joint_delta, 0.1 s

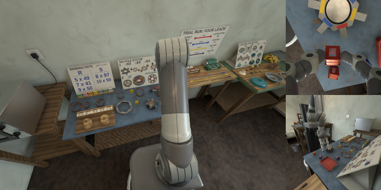R joints 1 37 -16 111 8 38 -23, 553 -130 97, 2 -1 -100, 96 -27 2, 25, tips 0 -26 175, 30 106 172, 0 22 177, -30 106 172. Torso joints 805. Base. Camera 16 141 870, 63 -13 -77, -20 -98 0

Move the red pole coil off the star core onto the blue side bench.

R535509476492530503486502t500499500i500498501m500500499r500498501
